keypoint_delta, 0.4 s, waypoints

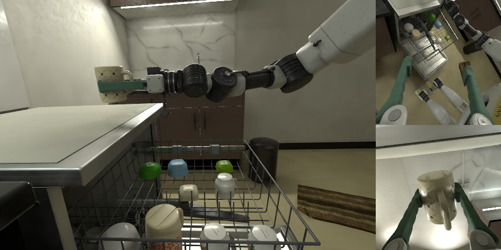R -229 9 539, -100 0 0, 0 6 -100, 71. L 209 -208 52, -19 73 66, 73 -34 59, 124. Camera 952, -1 25 97, 100 4 0

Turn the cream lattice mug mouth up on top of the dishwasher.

R500531500500504491500495509 L500500500
